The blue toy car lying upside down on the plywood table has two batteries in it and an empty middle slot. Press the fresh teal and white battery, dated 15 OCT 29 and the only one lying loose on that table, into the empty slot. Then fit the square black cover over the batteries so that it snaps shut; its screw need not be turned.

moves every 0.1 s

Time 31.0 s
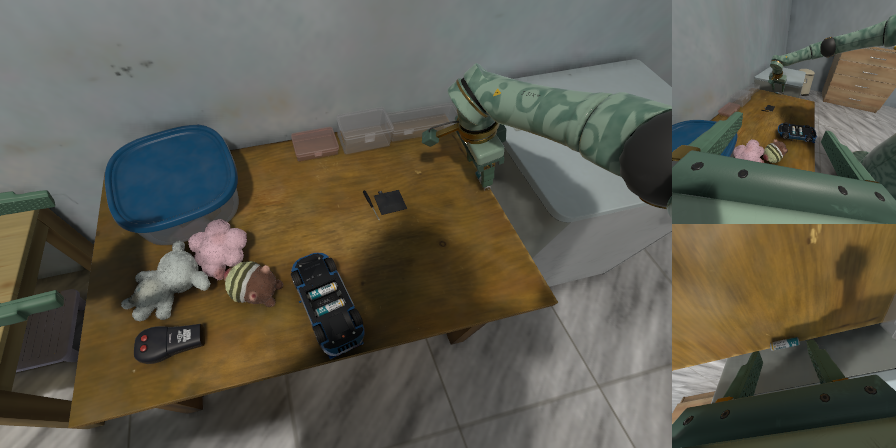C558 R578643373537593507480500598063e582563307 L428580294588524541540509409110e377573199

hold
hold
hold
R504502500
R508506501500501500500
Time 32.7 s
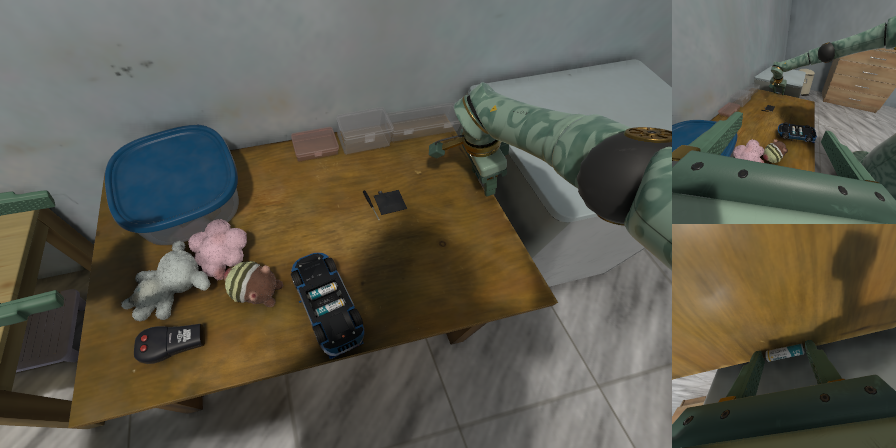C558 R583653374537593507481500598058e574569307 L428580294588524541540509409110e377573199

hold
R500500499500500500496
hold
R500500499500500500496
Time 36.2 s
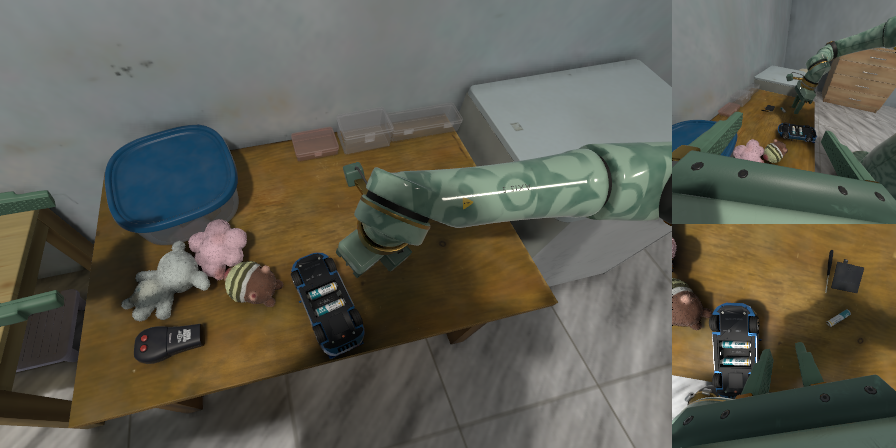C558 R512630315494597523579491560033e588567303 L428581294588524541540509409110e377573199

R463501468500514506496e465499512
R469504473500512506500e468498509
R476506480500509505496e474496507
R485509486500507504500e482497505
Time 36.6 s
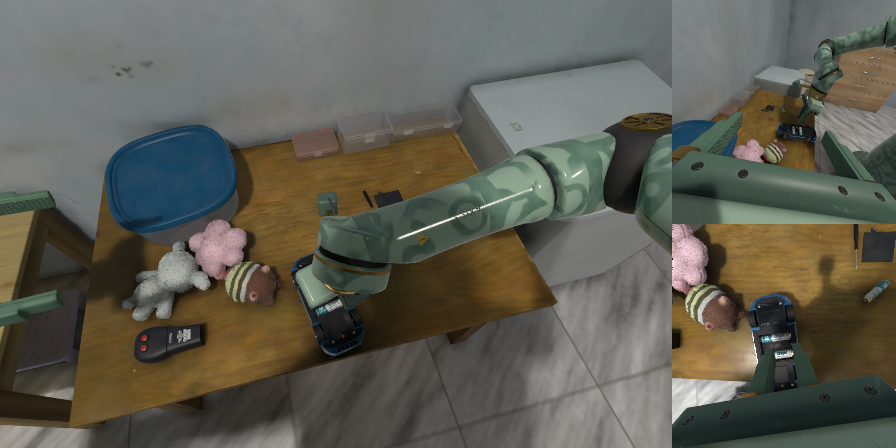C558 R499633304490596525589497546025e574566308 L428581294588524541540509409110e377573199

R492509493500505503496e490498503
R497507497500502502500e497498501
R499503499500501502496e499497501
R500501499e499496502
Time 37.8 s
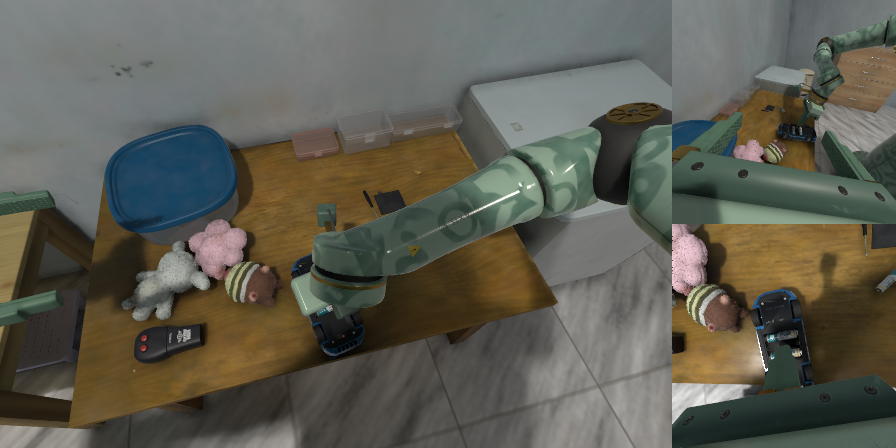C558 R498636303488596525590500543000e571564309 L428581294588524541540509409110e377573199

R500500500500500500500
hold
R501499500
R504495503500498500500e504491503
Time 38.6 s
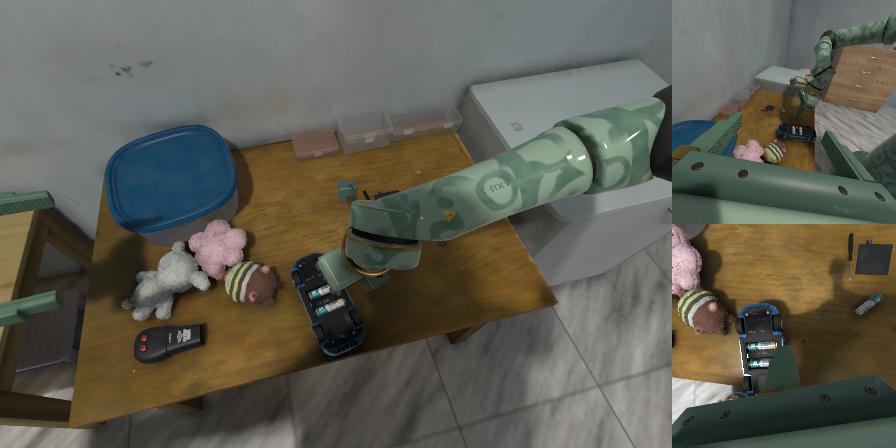C558 R507633313484596523584500555000e581557310 L428580294588524541540509409110e377573199

R536499536503487498500e536485492
R536499537504488497500e531485492
R536500536503488497540e528486492
R535501536501487499540
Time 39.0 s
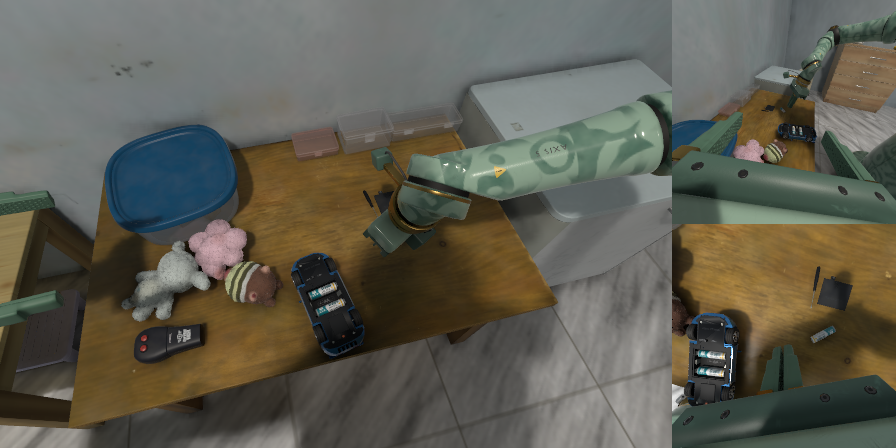C558 R523633329484596524571495570018e595550306 L428580294588524541540509409110e377573199

R533504534499487501540
R528510528499488503528
R522515522499490504500
R513517513499493503500
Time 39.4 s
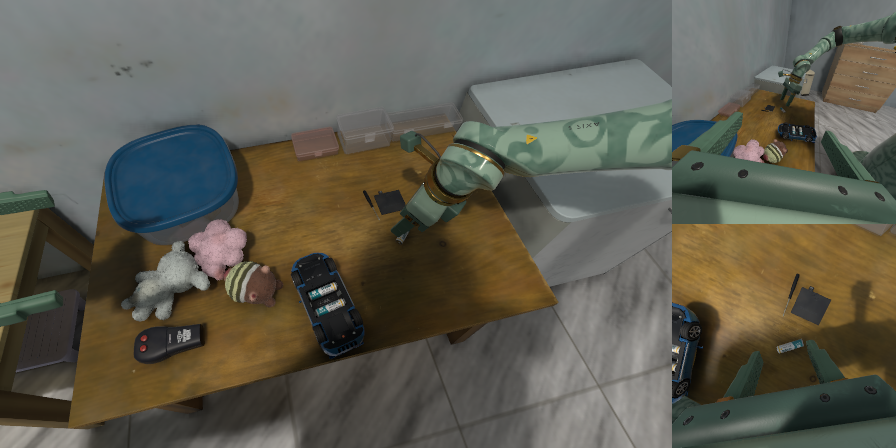C558 R534638340476595519559499581062e603549302 L428580294588524541540509409110e377573199

R506515505500495502500
R502512501500496501500
R501507500500498501500
R500503499
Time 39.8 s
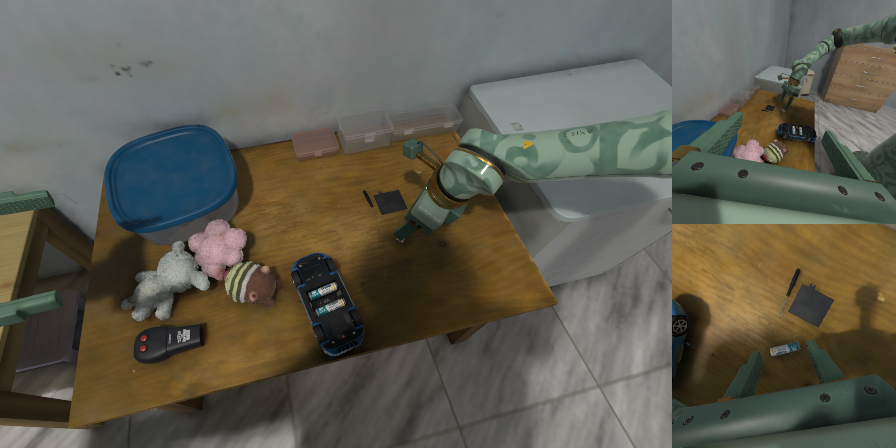C558 R535643341473595517555500583062e603552301 L428580294588524541540509409110e377573199

R500501499
hold
R500500500500499500500
R500499500
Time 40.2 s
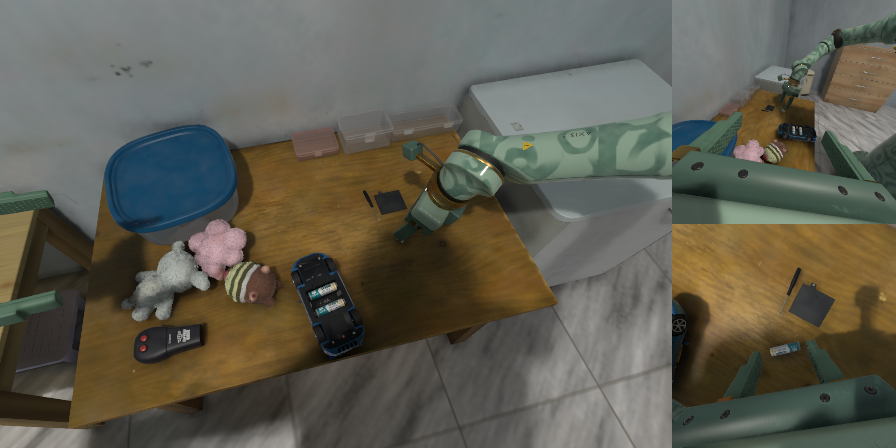C558 R535643341473595517554500584062e603553301 L428580294588524541540509409110e377573199

hold
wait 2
R500503499
R500508499501499500500
R500514499
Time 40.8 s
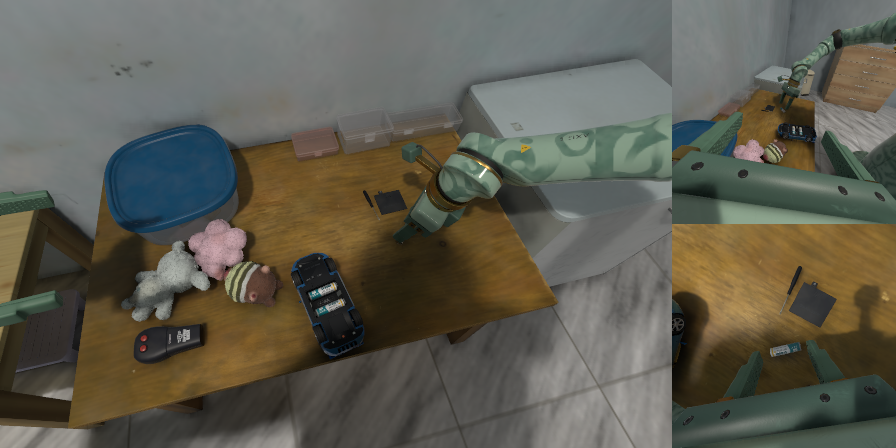C558 R535645341473595517554500584062e602554301 L428580294588524541540509409110e377573199

R500517499500498500500
R499515499
R500511499
R500507499
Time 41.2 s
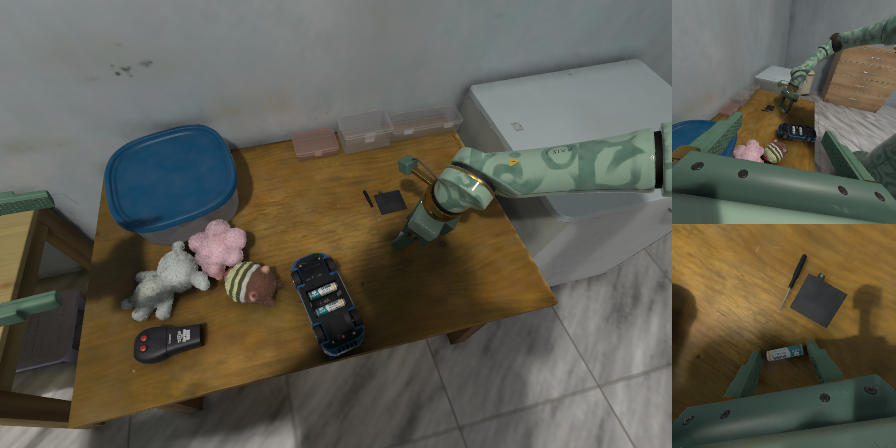C558 R535652340473595516552500585062e600557302 L428580294588524541540509409110e377573199

R500504499e497500501
hold
R500500500
hold
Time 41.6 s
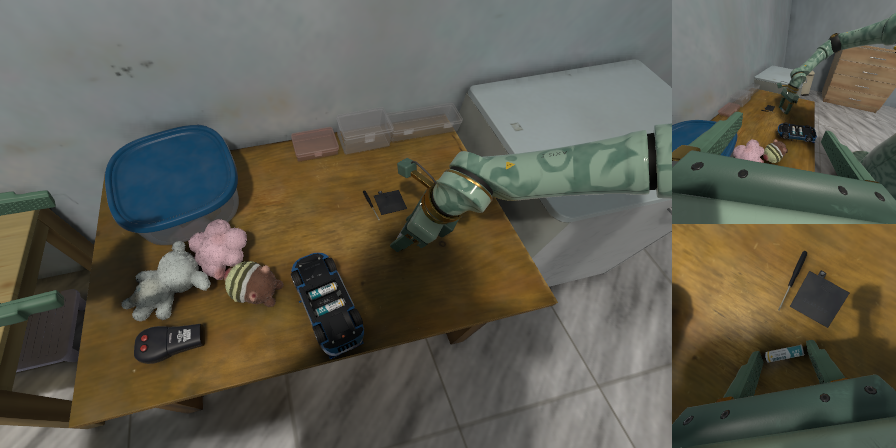C558 R535653341473595517552500585062e599558302 L428581294588524541540509409110e377573199

R500500500500500500496
hold
R500500499500500500496
R500500499500500500496
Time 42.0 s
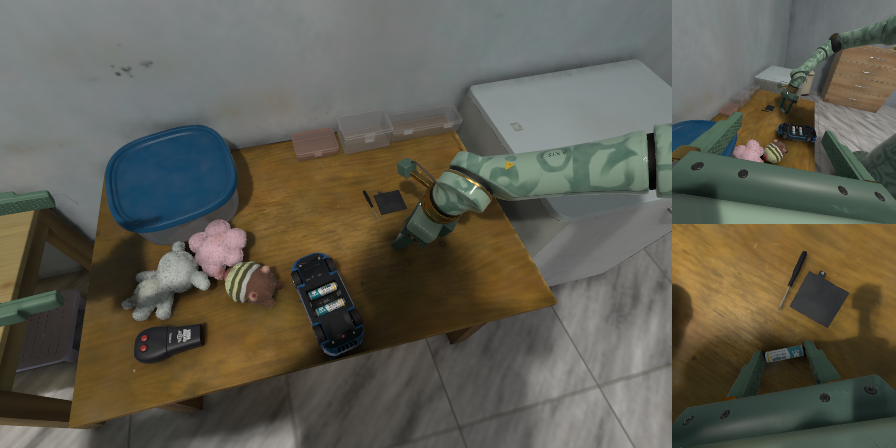C558 R535653341473595517552500585056e599558302 L428581294588524541540509409110e377573199

R500500499500500500496
R500500499500500500496
R500500499500500500496
R500500500500500500496
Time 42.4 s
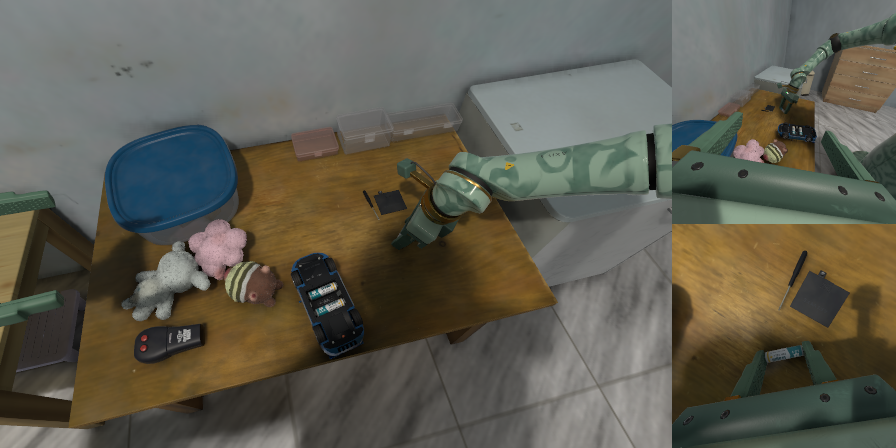C558 R535653340473595517552500585050e599558302 L428581294588524541540509409110e377573199

hold
R500500500500500501496
hold
R500500500500500500505
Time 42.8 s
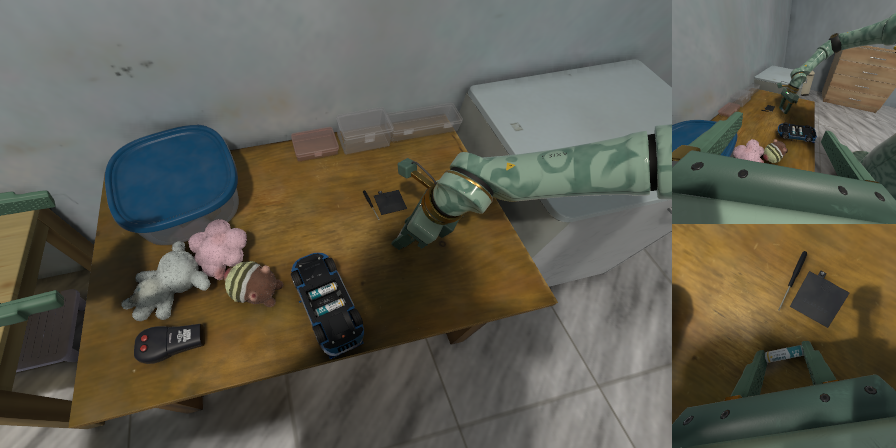C558 R535653341473595517552500585050e600558302 L428581294588524541540509409110e377573199

hold
hold
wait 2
R500493500
R500485499
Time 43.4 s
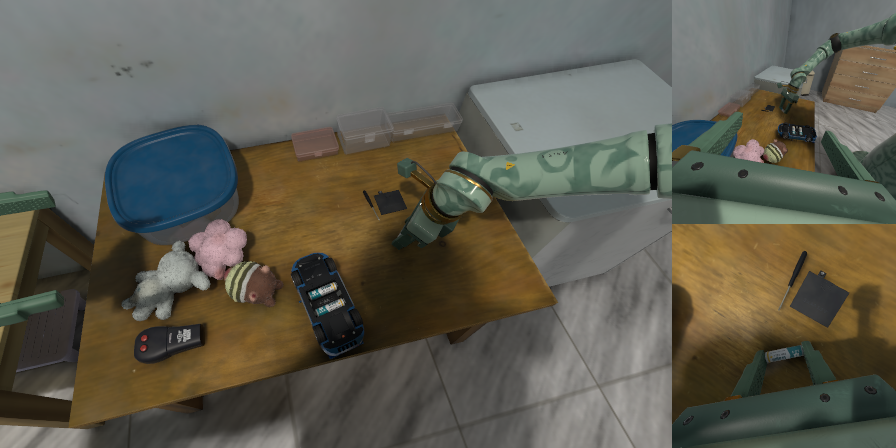C558 R535652340473595517553500585050e600557302 L428581294588524541540509409110e377573199

R498471498500505499500
R495460496500510497500
R488459488501512495500
R479464479502513495500
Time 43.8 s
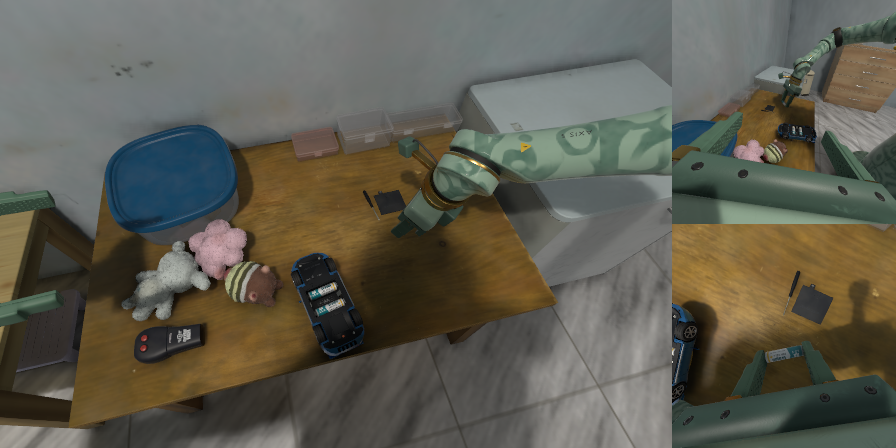C558 R532638338479595521562497578050e602550302 L428580294588524541540509409110e377573199

R471476472502513497500e482493512
R466487467500513499500e475500513
R464495465498513502500e473508512
R463498463497512504500
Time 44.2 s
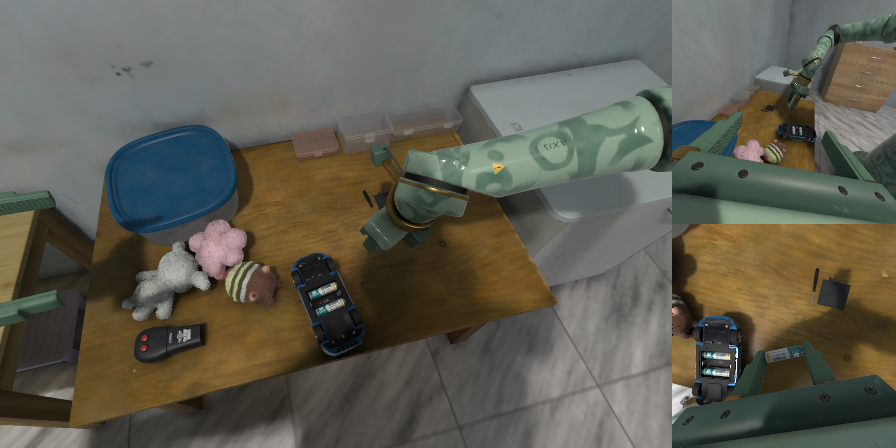C558 R518631325485596525577496564050e593550308 L428581294588524541540509409110e377573199

R463500463497512503500
R464500465497512502500
R468502470498510501500
R474505474499509500500
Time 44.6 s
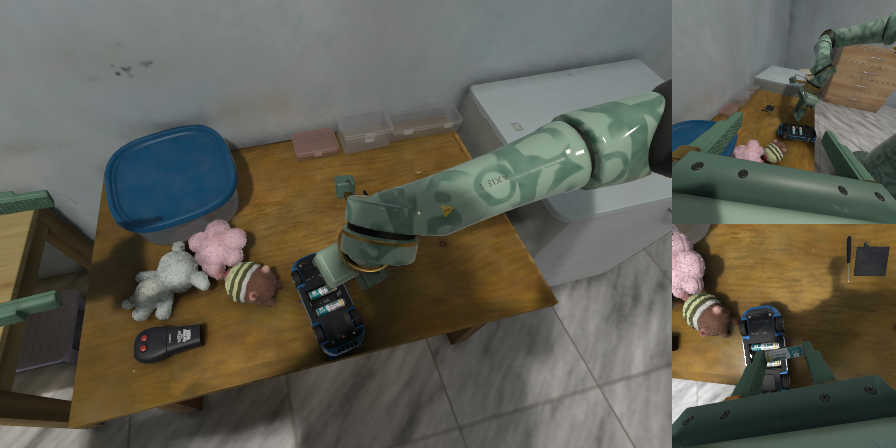C558 R503631309486596523587501550050e578557311 L428580294588524541540509409110e377573199

R482507482500507500500
R489509488500505500500
R495509494500503500500e488503500
R498507498501502500500e492497501
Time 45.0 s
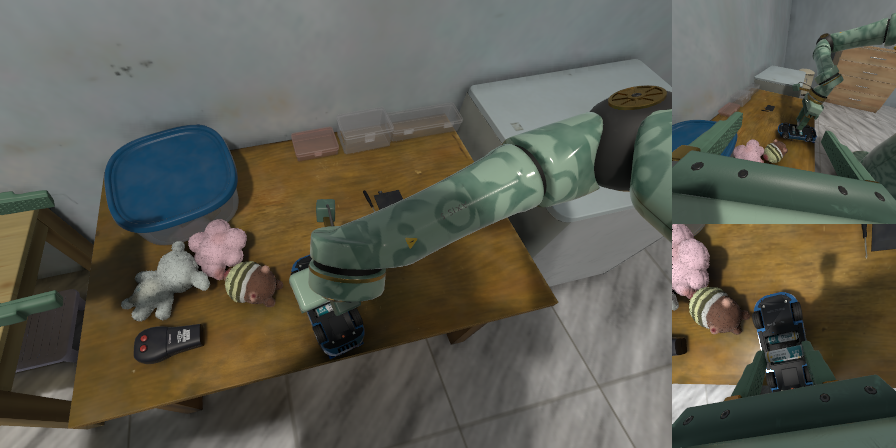C558 R497635304488596525591500542050e569560311 L428580294588524541540509409110e377573199

Re495496501
R501501500
hold
hold
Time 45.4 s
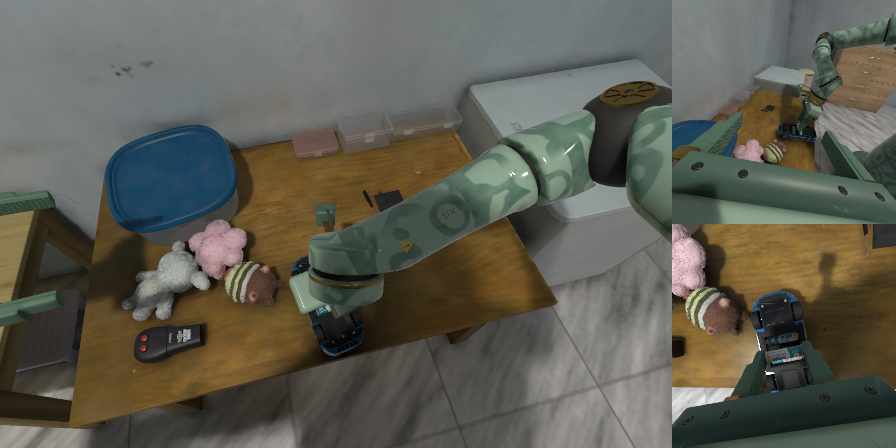C558 R497637304488596525591500541050e568560311 L428581294588524541540509409110e377573199

hold
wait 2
R500503499e497499501
R499507499
R499509500
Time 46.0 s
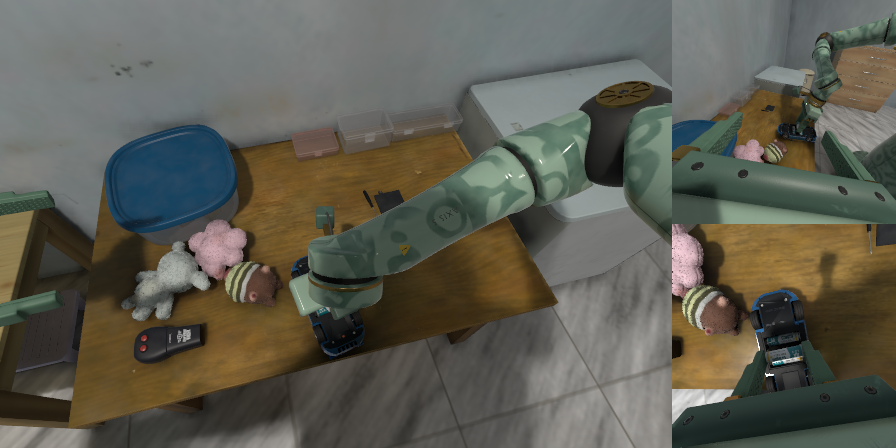C558 R497639304488596525591500541050e567560311 L428580294588524541540509409110e377573199

R500510499500501500500
R500508499
R500505499
R500502500
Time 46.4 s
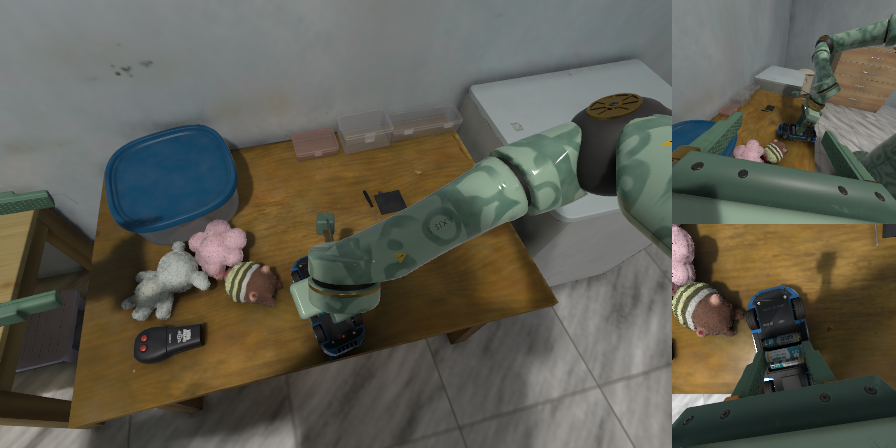C558 R497642304489596525591500541050e567562310 L428580294588524541540509409110e377573199

hold
hold
hold
R500499500500500500514
R500499500500500500507
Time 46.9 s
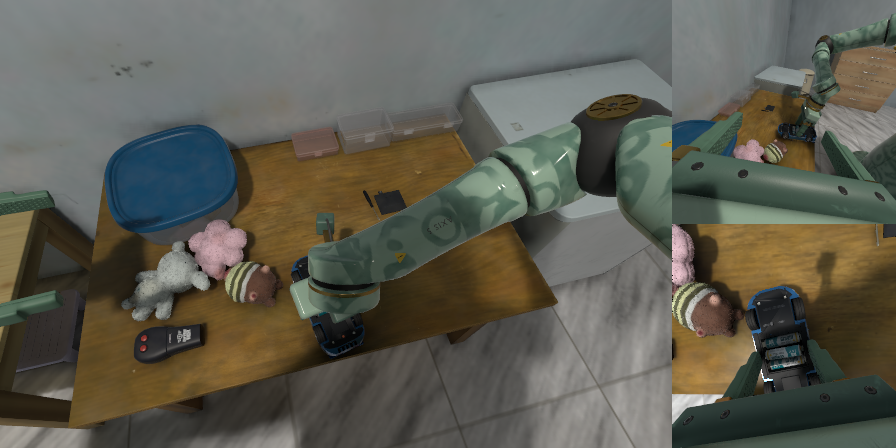C558 R497642304488596525591500541061e567563310 L428580294588524541540509409110e377573199

hold
hold
R500497499
R501493499
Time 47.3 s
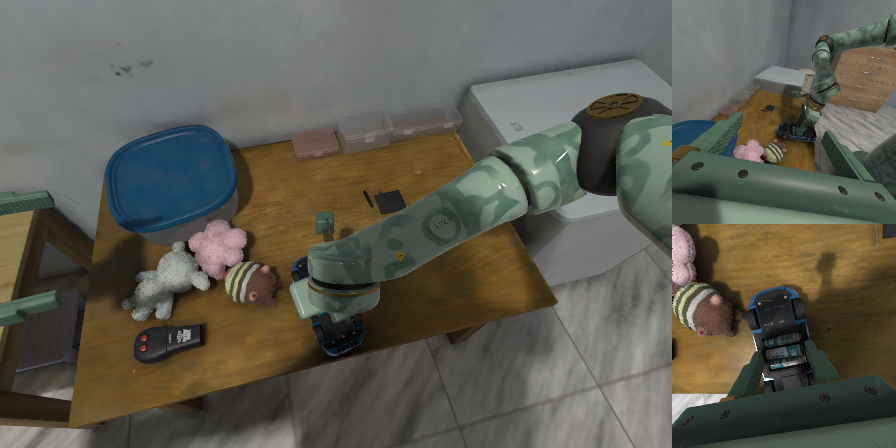C558 R497641304488596525591500541057e567562310 L428580294588524541540509409110e377573199

R501491500
R500492501
R499494502500500500460
R499497503500500500460
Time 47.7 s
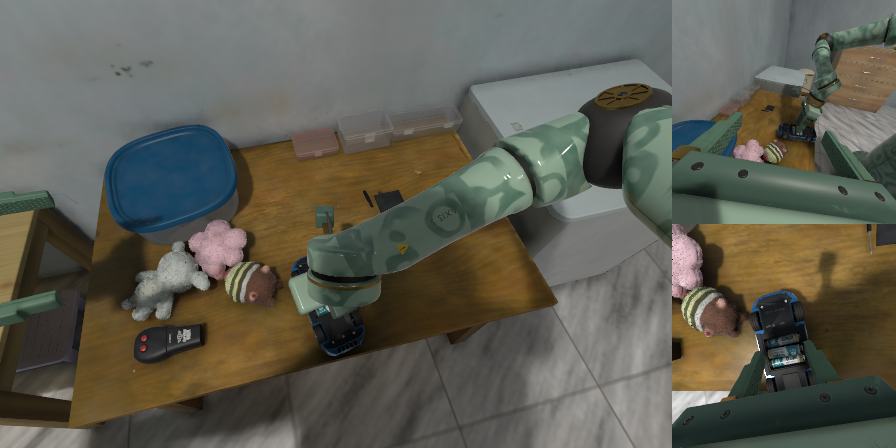C558 R497638305488596525591500541039e567560311 L428580294588524541540509409110e377573199

R500500503500500500460
R500502501500500500476
R500504500
R500508500
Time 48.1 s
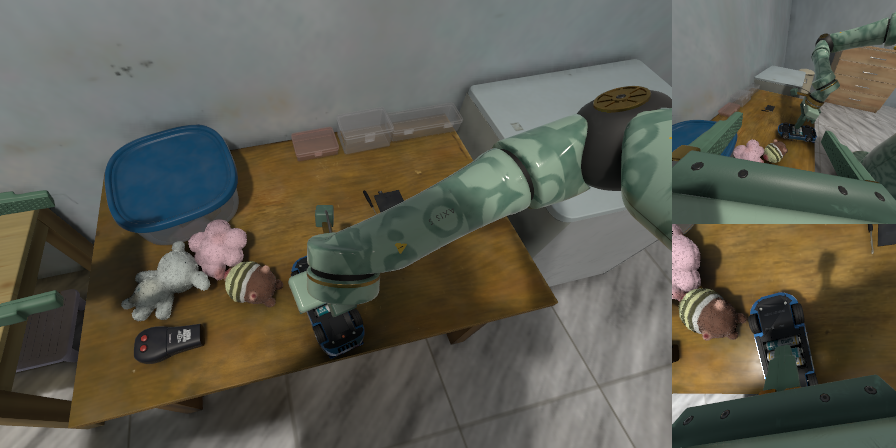C558 R497640305488596525591500541000e567561311 L428580294588524541540509409110e377573199

R500510500
R500509499
R500508499
R500505500
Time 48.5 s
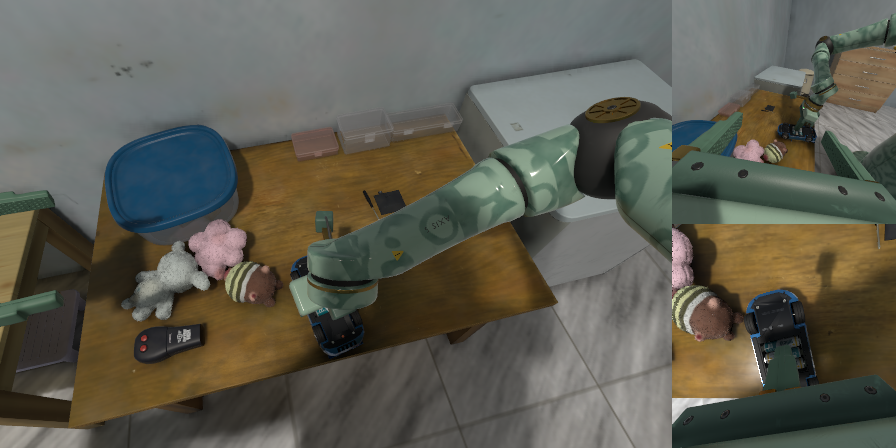C558 R496643305489596525591500541000e567563310 L428580294588524541540509409110e377573199

hold
hold
R501498500
R501491501500499500500
